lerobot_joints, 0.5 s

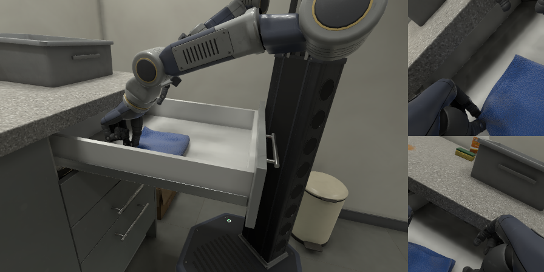R joints -20 -45 2 106 129 33 -79, 278 -233 880, 27 16 -95, 77 -63 11, 23, tips 15 21 125, 15 73 125, 6 43 74, -10 40 66, -22 39 60. L joints 0 20 -60 57 -155 35 168, 385 -98 795, -3 5 -100, -51 86 5, 0, tips 15 -37 125, 16 -53 126, 7 -43 70, -10 -41 62, -21 -40 55. Torso joints 766. Camera 495 420 1067, -49 -77 -41, -85 52 7
{"right_j1.pos": -19.6, "right_j2.pos": -45.2, "right_j3.pos": 2.5, "right_j4.pos": 105.9, "right_j5.pos": 128.5, "right_j6.pos": 32.9, "right_j7.pos": -79.4, "right_grip.pos": 24, "right_thumb_x.pos": 15.0, "right_thumb_y.pos": 20.7, "right_thumb_z.pos": 124.6, "right_index_x.pos": 15.2, "right_index_y.pos": 73.2, "right_index_z.pos": 125.3, "right_middle_x.pos": 6.1, "right_middle_y.pos": 43.4, "right_middle_z.pos": 74.1, "right_ring_x.pos": -10.1, "right_ring_y.pos": 40.4, "right_ring_z.pos": 65.8, "right_little_x.pos": -21.5, "right_little_y.pos": 39.3, "right_little_z.pos": 59.6, "left_j1.pos": -0.2, "left_j2.pos": 19.7, "left_j3.pos": -60.1, "left_j4.pos": 57.5, "left_j5.pos": -154.9, "left_j6.pos": 35.0, "left_j7.pos": 168.4, "left_grip.pos": 0, "left_thumb_x.pos": 15.4, "left_thumb_y.pos": -37.3, "left_thumb_z.pos": 124.8, "left_index_x.pos": 16.5, "left_index_y.pos": -53.2, "left_index_z.pos": 126.1, "left_middle_x.pos": 6.6, "left_middle_y.pos": -43.4, "left_middle_z.pos": 69.6, "left_ring_x.pos": -9.5, "left_ring_y.pos": -40.7, "left_ring_z.pos": 61.5, "left_little_x.pos": -20.9, "left_little_y.pos": -40.2, "left_little_z.pos": 55.3, "t1.pos": 765.6}

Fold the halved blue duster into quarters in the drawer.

{"right_j1.pos": -19.6, "right_j2.pos": -45.2, "right_j3.pos": 2.5, "right_j4.pos": 105.9, "right_j5.pos": 128.5, "right_j6.pos": 32.9, "right_j7.pos": -79.4, "right_grip.pos": 24, "right_thumb_x.pos": 15.1, "right_thumb_y.pos": 20.5, "right_thumb_z.pos": 124.4, "right_index_x.pos": 15.1, "right_index_y.pos": 72.7, "right_index_z.pos": 125.3, "right_middle_x.pos": 6.0, "right_middle_y.pos": 43.6, "right_middle_z.pos": 74.4, "right_ring_x.pos": -10.1, "right_ring_y.pos": 40.4, "right_ring_z.pos": 66.0, "right_little_x.pos": -21.0, "right_little_y.pos": 39.4, "right_little_z.pos": 59.7, "left_j1.pos": 2.1, "left_j2.pos": 18.4, "left_j3.pos": -59.7, "left_j4.pos": 62.5, "left_j5.pos": -156.7, "left_j6.pos": 39.1, "left_j7.pos": 168.2, "left_grip.pos": 1, "left_thumb_x.pos": 20.5, "left_thumb_y.pos": -79.1, "left_thumb_z.pos": 101.2, "left_index_x.pos": 25.4, "left_index_y.pos": -10.7, "left_index_z.pos": 98.3, "left_middle_x.pos": 6.6, "left_middle_y.pos": -43.5, "left_middle_z.pos": 63.9, "left_ring_x.pos": -10.5, "left_ring_y.pos": -41.6, "left_ring_z.pos": 57.2, "left_little_x.pos": -21.1, "left_little_y.pos": -41.0, "left_little_z.pos": 52.3, "t1.pos": 765.6}
